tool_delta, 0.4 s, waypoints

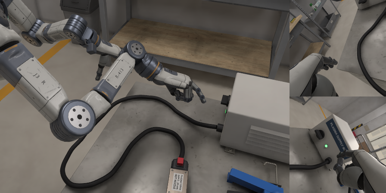R 115 578 641, 25 92 -31, 97 -24 7, 0, tips 32 78 94, 29 110 121, 5 40 64, -10 38 59, -22 38 54. L -111 603 846, 0 100 0, -91 0 -41, 96, tips 15 12 123, 21 -106 124, 4 -106 125, -13 -107 122, -28 -104 102. Camera 693, 0 64 77, 100 0 0

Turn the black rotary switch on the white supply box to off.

R583563502484486478500t500500501i500500500m500500500r500500500l500500500 L500500500500500500500
